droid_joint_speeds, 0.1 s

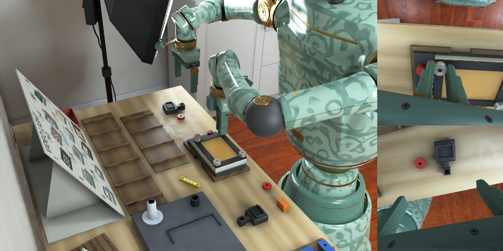R joints 8 73 3 136 121 -126 -94, 347 -366 118, 1 0 -100, 2 -100 0, 110. L joints 88 -12 -96 93 110 -107 -48, 334 -135 68, 1 0 -100, 15 99 0, 18. Torso joints 241. Base. Camera 871 808 825, -34 -75 -57, -91 42 -1

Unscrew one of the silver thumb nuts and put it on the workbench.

[-0.01, 0.00, 0.01, 0.00, 0.00, 0.00, -0.01, 0.00, 0.28, -0.04, -0.22, -0.01, 0.09, 0.39, 2.15, 0.90, -0.001, 0.000, 0.000, 0.00]
